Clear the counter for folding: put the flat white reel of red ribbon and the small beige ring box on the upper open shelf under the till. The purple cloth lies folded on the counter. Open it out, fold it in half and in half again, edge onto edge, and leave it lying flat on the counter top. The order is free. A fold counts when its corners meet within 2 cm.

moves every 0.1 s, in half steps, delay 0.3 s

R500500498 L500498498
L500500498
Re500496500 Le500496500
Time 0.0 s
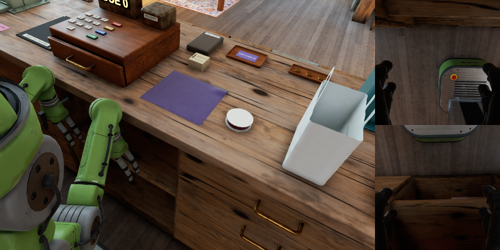C545 R452679377500600500414500552126t518426647i518574647m482574647r482426647e450631302 L393678412500600500586500449126t518574647i518426647m482426647r482574647e365630341

Re500490498 Le500492498
Re498484496 Le498486496
Re498484496 Le498482496
R498502498e498486496 L500500498e498484496
Re498488496 Le498490496
Re498490498 Le498492498
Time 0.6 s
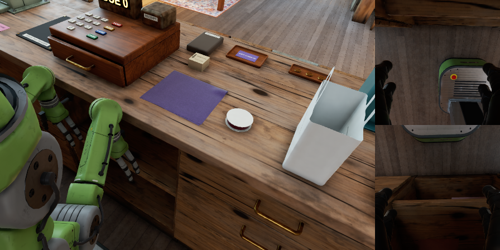C545 R452679377500600500414500552126t518426647i518574647m482574647r482426647e450629301 L393678412500600500586500448126t518574647i518426647m482426647r482574647e365627341

Re500494498 Le498492498
Re500496498 Le498494498
Re500496498 Le498496498
R500498498e500496498 Le498498498
Re500490498 Le500490500
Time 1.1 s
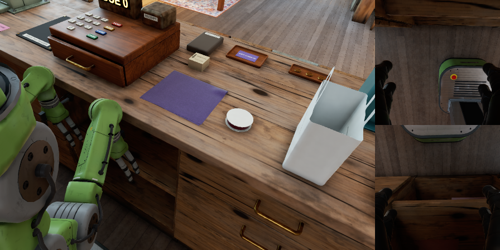C545 R452679377500600500414500552126t518426647i518574647m482574647r482426647e450626301 L393678412500600500586500448126t518574647i518426647m482426647r482574647e365624341

Re500482498 L500498500
hold
hold
hold
hold
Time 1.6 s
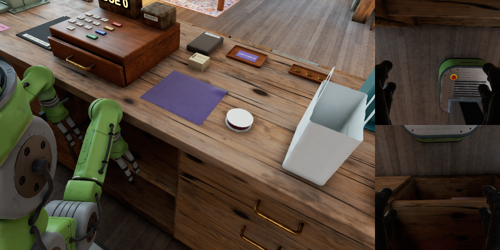C545 R452679377500600500414500552126t518426647i518574647m482574647r482426647e450623301 L393678412500600500586500448126t518574647i518426647m482426647r482574647e365622341

hold
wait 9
R505486486502502498500 L498490474t500497501i500504502m500504502r500496502
R510474475504504498500t500502500i500498500m500498500r500502500 L500480450t500492503i500512504m500512504r500488504e483500460
R515466467504506498500t500504501i500494502m500494502r500506502 L508468434502502498500t500498501i500502501m500502501r500498501e476500452
R517462463504506496500t500502500i500498500m500498500r500502500 L520462430502504498500t500493502i500512503m500512503r500488503
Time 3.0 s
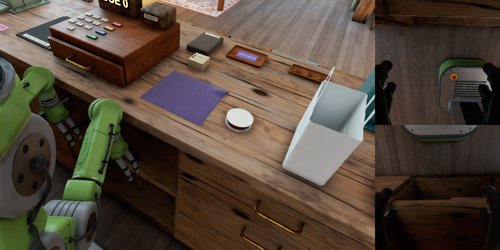C545 R452678376501600500415500552126t518426647i518574647m482574647r482426647e450623299 L393677410500600500586500449126t518573647i518427647m482427647r482573647e364622339

R520456460504506496500t500503501i500495502m500495502r500505502 L538454433504506498500t500503498i500496497m500496497r500504497
R522452456504508496500t500510503i500484504m500484504r500516504 L553448440504508496500t500501499i500499499m500499499r500501499
R522448456505508494500t500502500i500500499m500500499r500500499 L565442447505510494500t500490501i500514502m500514502r500486502
R520444460507508493500t500506502i500491502m500491502r500509502 L572440454507512493500t500498499i500500498m500500498r500500498
R519442466509508493500t500496498i500508497m500508497r500492497 L567436464509512491500t500496500i500504500m500504500r500496500
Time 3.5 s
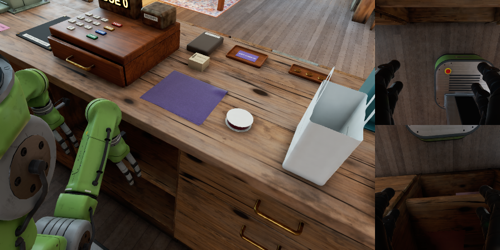C545 R457667366503600505418499557117t518432648i518565649m482565649r482435649e449621288 L401666393502600504583501445121t518570648i518433648m482433648r482567648e357618328

R519438472509508493500t500499499i500501499m500501499r500499499 L557430473511510489500t500503498i500491497m500491497r500509497
R516434479509508491500t500508500i500488501m500488501r500512501 L542424484518510483500t500499499i500499499m500499499r500501499e490494505
R513432485511506489500t500501499i500501498m500501498r500499498 L528422496522508480500t500494501i500508501m500508501r500492501e486502497
R513430491511506487500t500503500i500500499m500500499r500500499 L518418506522508476500t500499499i500498499m500498499r500502499e485504493
R512428495513506487500t500496498i500508497m500508497r500492497 L511416511524508476500t500500499i500498498m500498498r500502498
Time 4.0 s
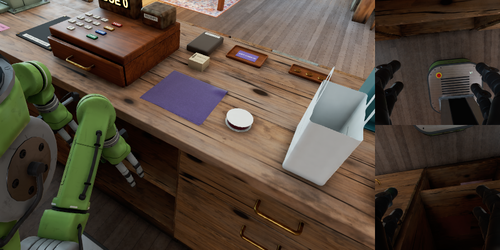C545 R463650357511598514422500563110t518436648i518562649m482562649r482438649e448616278 L417648385512598515577500437113t518564647i518436648m482436648r482564648e353614331

R510428499513506487500 L509416513526508476500t500499499i500499499m500499499r500501499
R510428499513506485500i500502499m500502499r500498499 L511416513526508476500t500493501i500509501m500509501r500491501
R510428499513506485500i500501500m500501500 L515418515526506476500t500499500i500501500m500501500r500499500
R512428499515506487500i500499500m500499500 L521422516524506478500t500495501i500508501m500508501r500492501
R518432502513504487500e503494510 L534428519518504483500t500503499i500497499m500497499r500503499e543522536
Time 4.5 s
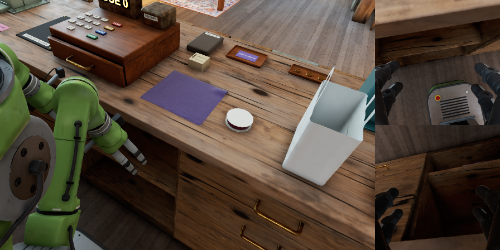C545 R466630356523594525426500567114t518435646i518565647m482565647r482435647e449611275 L421624388535587536572499431104t518559647i518440647m482440647r482560647e349615328

R522438502511504489500t500501500e500496518 L552434523511502489500t500498500i500504500m500504500r500496500e566510552
R532448507509506491500e498500524 L570442526t500502499i500497499m500497499r500503499e581486559
R539456509509506491500 L582448527500500502500t500500499i500499499m500499499r500501499
R549468512507504493500 L590452528498498504500t500501500
R557474513504504496500 L592450526498498504500t500499500
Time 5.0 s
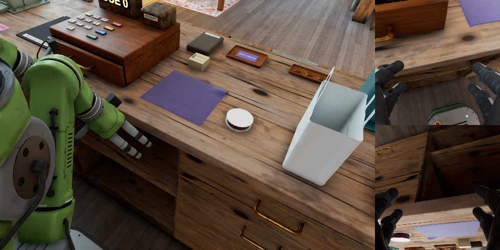C545 R472612357535587535429500571112t518436646i518564647m482564647r482435647e449608278 L433605394547575546570499429098t518558647i518443647m482443647r482557647e362616338

R563482516502506498500 L592450526498498502500i500501500m500501500r500499500
R567486518502504496500 L592452526498498502500t500498500i500502500m500502500r500498500
R571488518502504496500 L592454528496498502500t500496501i500506501m500506501r500494501e593448540
R571490518502504498500 L592456532496500502500t500498500i500502500m500502500r500498500
R571490518502504498500 L587466538498500500500t500496501i500506501m500506501r500494501
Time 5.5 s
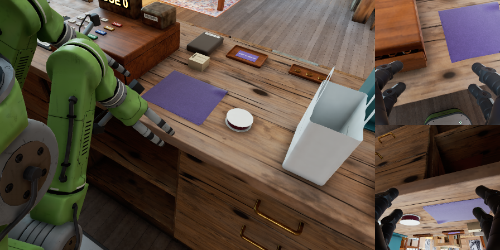C545 R489606362539584536432500574112t518436646i518564647m482564647r482435647e449608287 L458592402543579544571501430099t518557647i518442647m482442647r482557647e387601351

R569488518502504498500 L582478545t500501500i500499500m500499500r500501500
R567486518502504498500 L575494557502498496500
R567488518502504496500 L570508566505498494500
R569488518502504496500 L568518574507500495500
R569488520502504498500 L565524578507500495500
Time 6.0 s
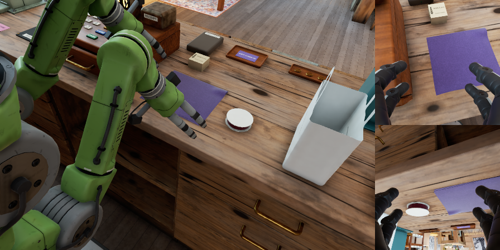C545 R508603367541584536435499576112t518436646i518564647m482564647r482435647e455607299 L482585413541581543572500431093t518555647i518446647m482446647r482554647e408588362

R567488520502504498500 L565526580507500493500
R565488518502504496500 L565526580507500493500
R559490515 L562526576507500493500
R551490515500504498500 L558524569507500493500e531484537
R541492512 L547520560e527484533
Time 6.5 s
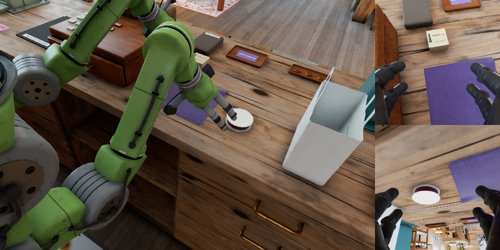C545 R528601372544583535438500578112t518436646i518564647m482564647r482435647e466604309 L502590435543578546573500432095t518556647i518445647m482445647r482555647e419584372

R533494509502502498500 L536516549505500494500
R518494506 L518510528
hold
R496496498
hold
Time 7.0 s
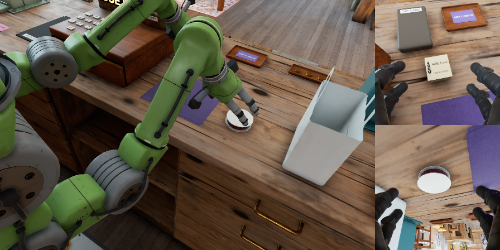C545 R539599375545582535440500580112t518436646i518564647m482564647r482435647e474602315 L514595449545575548573500432095t518556647i518445647m482445647r482555647e426578379

hold
hold
hold
R494498499 L496500500
hold
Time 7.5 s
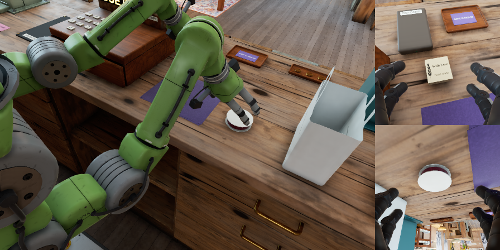C545 R539599375545582535440500580112t518436646i518564647m482564647r482435647e474603314 L514595449546574549573500432095t518556647i518445647m482445647r482555647e425579379

hold
L496498500
R498498500
R511506507t500502501i500498501m500498501r500503501 L503510506498496502500t500498500
R532520519t500508502i500488502m500488502r500512502 L519532518495490506500t500493500i500509500m500509500r500491500
R546532526t500504500i500496500m500496500r500504500 L528550523493486505500t500498500i500501500m500501500r500499500
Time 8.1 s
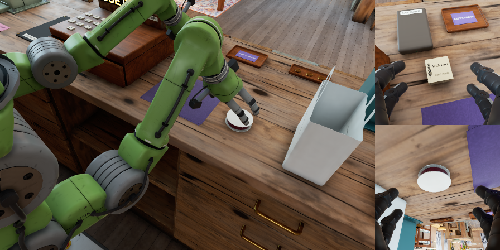C545 R539599375545582535440500580112t518436646i518564647m482564647r482435647e473603314 L514595449546574549573500432095t518556647i518445647m482445647r482555647e425579379

R548542528t500508501i500488501m500488501r500511501 L530558523493486505500t500498500i500503500m500503500r500498500
R536544521t500497499i500503499m500503499r500498499 L521554516496490504500t500490500i500513500m500513500r500487500
R515544509t500499500i500498500m500498500r500502500 L507544507t500501499i500501499m500501499r500499499
R500538502t500505500i500491500m500491500r500510500e489518491 L498538500t500501500i500501500m500501500r500499500
R496534500t500501499i500502499m500502499r500498499 L494532499t500503500i500495500m500495500r500505500
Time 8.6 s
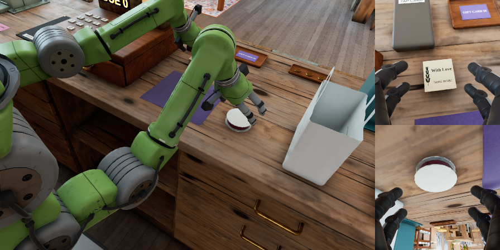C545 R549607381545583534440500580095t518444648i518554648m482554648r482445648e479605318 L520607454537579549579501439086t518551647i518449647m482449647r482551647e432570383

R498524500500500498500i500505499m500505499 L496524500r500502500
hold
Rt500499500
Lr500501500
Lr500502500
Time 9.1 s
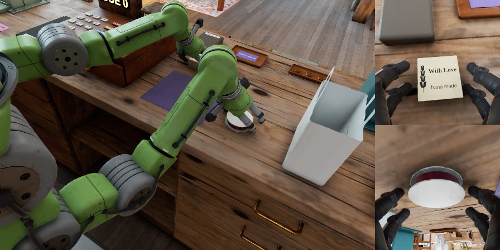C545 R551616382546582534440500580098t518442646i518556647m482556647r482444647e477609316 L520616455537579549580500440083t518550647i518451647m482451647r482549647e432572383

hold
Lm500499499
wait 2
Rt500508500i500495500m500495500r500506500 L496502498t500494500i500504500m500505500r500495500
Rt500514500i500490500m500490500r500511500 L496504498t500489500i500510500m500511501r500489500
Ri500489500m500489500r500512500 Lt500489500i500511500m500513501r500488500
Ri500489500m500489500r500512500 Li500511499m500512500r500488500
R496498500t500503500i500488500m500488500r500512500 Lt500492500i500512500m500512500r500488500
Rt500503500i500488500m500488500r500512500 L496504498t500490500i500511500m500512500r500489500
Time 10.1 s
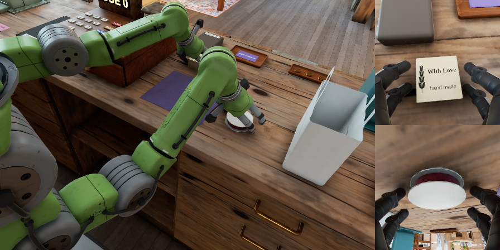C545 R551616382546582534440500580083t518452647i518551647m482551647r482450647e477609316 L521616455537579549580500440069t518542647i518457647m482455647r482544647e432572383

Rt500505500i500488500m500488500r500512500 Lt500497499i500504499m500502499r500495499
Rt500496500i500499500m500493500r500506500 Lt500494498i500512497m500509498r500490498
Rt500501500i500494499m500496499r500504499 Lt500490497i500519495m500516496r500483496
Rt500507500i500487498m500492498r500508498 L494506497i500518496m500515497
R498498498500502500500t500513499i500484497m500488497r500512497 Li500516497
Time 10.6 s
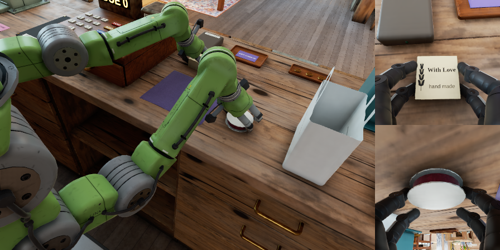C545 R551616382546582535440500580067t518456647i518539647m482534647r482467647e477609316 L521616455537579549580500440056t518536647i518464647m482464647r482537647e432572383

Rt500511499
R498498500t500515498i500478496m500489498r500512498 L494506497i500516497
Rr500508499
hold
hold
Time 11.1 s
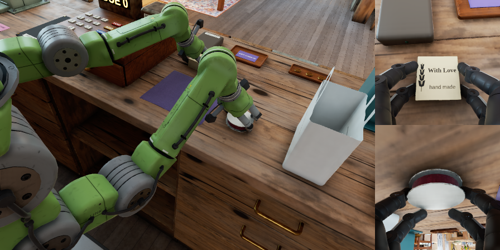C545 R551616382546582534440500580065t518457646i518538647m482521644r482479644e477609316 L521616455537579549580500440054t518535646i518465646m482466646r482536646e432573383

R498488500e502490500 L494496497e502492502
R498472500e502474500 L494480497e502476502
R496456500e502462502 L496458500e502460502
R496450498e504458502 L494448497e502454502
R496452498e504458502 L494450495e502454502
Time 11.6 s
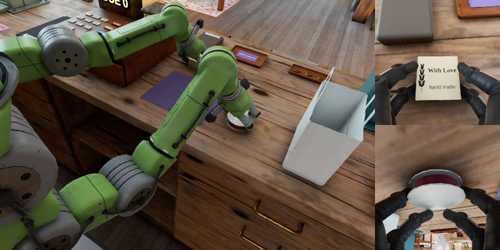C545 R551615382546582534440500580064t518458646i518538647m482516643r482485643e477606316 L520616455537579549580500440054t518535646i518465646m482466646r482536646e432571383

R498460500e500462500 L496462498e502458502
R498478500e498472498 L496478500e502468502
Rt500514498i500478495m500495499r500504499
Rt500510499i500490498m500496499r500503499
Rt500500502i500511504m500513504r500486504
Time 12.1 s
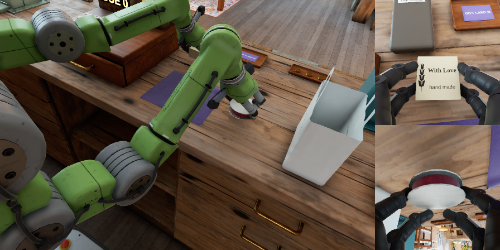C545 R551603382546582534440500580041t518467645i518524645m482516643r482485643e477596316 L520604455537579549580500440054t518535646i518465646m482466646r482536646e432560383

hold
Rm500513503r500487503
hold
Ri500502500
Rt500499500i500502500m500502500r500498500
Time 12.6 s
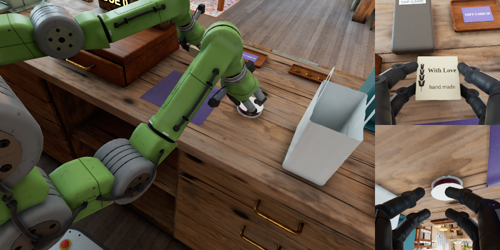C545 R551603382546582534440500580036t518473646i518524646m482525646r482475646e477596316 L520604455537579549580500440054t518535646i518465646m482466646r482536646e432560383

R503500508500498500500t500496500i500505500m500504500r500496500
R510502521t500499500i500502500m500501500r500498500
R517504532500496500500t500494500i500506500m500506500r500494500
R523504538500494498500t500499500i500502500m500502500r500498500
R527504540500494498500t500494500i500507500m500507500r500494500
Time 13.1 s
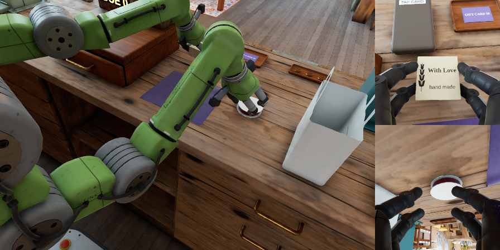C545 R552604384545582534440500580044t518470647i518530647m482530647r482470647e478595318 L520604455537579549580500440054t518535646i518465646m482466646r482536646e432560383

R525504540502494500500t500499500i500502500m500502500r500498500
R521504536502494500500t500493500i500507500m500507500r500493500
R518502528500496498500t500498500i500501500m500501500r500498500
R509500517t500494500i500506500m500506500r500494500
R500498504502498498500t500490500i500510500m500510500r500490500
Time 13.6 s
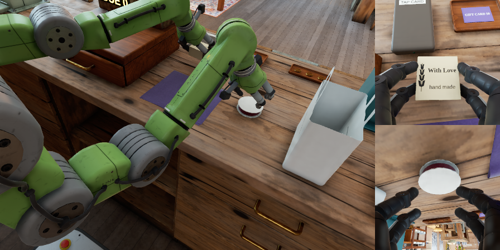C545 R559606395543582537435500576055t518465647i518536647m482536647r482464647e484592324 L520604455537579549580500440054t518535646i518465646m482466646r482536646e432561383

Rt500485500i500515500m500515500r500485500
Rt500483500i500518500m500518500r500482500
R498498500500500500500t500488500
Rt500493500
hold
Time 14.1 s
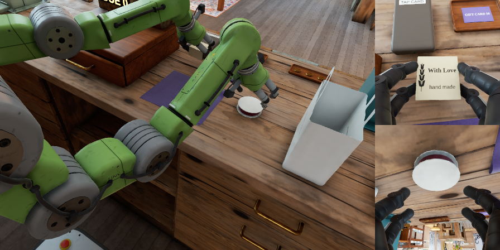C545 R561606397544582538434500575088t518447647i518552647m482552647r482448647e485591325 L520604455537579549580500440054t518535646i518465646m482466646r482536646e432561383

hold
Ri500501500m500501500r500499500
hold
R498508500
R500520500
R502528502
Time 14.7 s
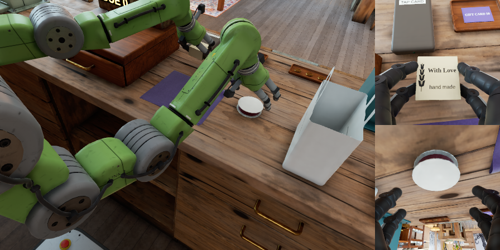C545 R561606398543582538434500575103t518441647i518559647m482559647r482441647e485591325 L520604455537579549580500440054t518535646i518465646m482466646r482536646e432560383

R502532502
R500532502
R500528502
R500516500
R498504500
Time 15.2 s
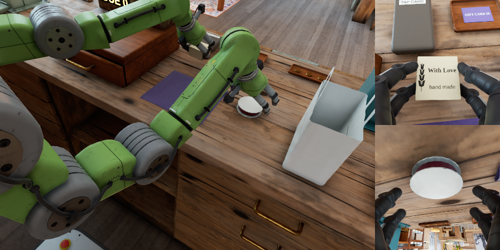C545 R562613398543582538434500575103t518441647i518559647m482559647r482441647e485594325 L520604455537579549580500440054t518535646i518465646m482466646r482536646e432560383

hold
hold
Rt500502500i500499500m500499500r500501500
R496498498t500508500i500494500m500494500r500507500
Rt500512500i500489500m500489500r500511500
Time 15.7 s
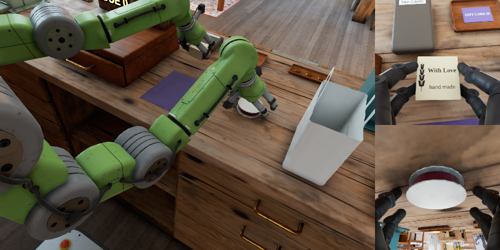C545 R562617399543582538434500575102t518441647i518559647m482559647r482441647e484595324 L520604455537579549580500440054t518535646i518465646m482466646r482536646e432560383

Ri500489500m500489500r500511500
Rt500506500i500489500m500489500r500511500
Rt500503500i500488500m500489500r500512500
Rt500504500i500488500m500489500r500512500
Rt500506500i500488500m500488500r500512500
Rt500508500i500488500m500488500r500512500
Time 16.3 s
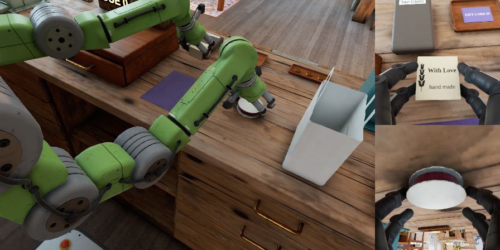C545 R562617398543582538434500575076t518454647i518545647m482544647r482457647e484595324 L520604455537579549580500440054t518535646i518465646m482466646r482536646e432560383

Rt500499499i500496499m500497499r500503499
R498500500t500503499i500489498m500494498r500506498
Rt500508499i500482497m500490497r500510497
Rt500510499m500489497r500511497
Rt500515498i500479496m500488497r500513497
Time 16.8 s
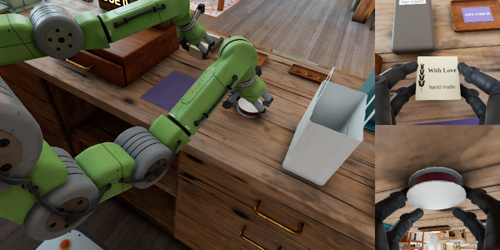C545 R562617398543582538434500575068t518455646i518539646m482531646r482470646e484595324 L520604455537579549580500440054t518535646i518465646m482466646r482536646e432560383

Rt500514499i500478496
R498500500
R498498500m500498500
R496490498
R492478495
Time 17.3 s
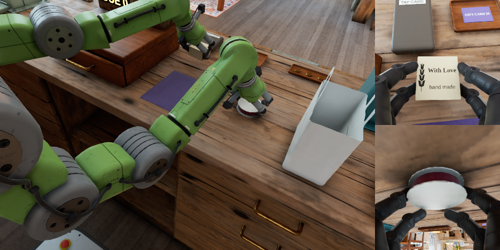C545 R562617398543582538434500575065t518459646i518539646m482516642r482475645e484595324 L520604455537579549580500440054t518535646i518465646m482466646r482536646e432560383

R485462491
R479454486
R476454482
R476458482
R485474491
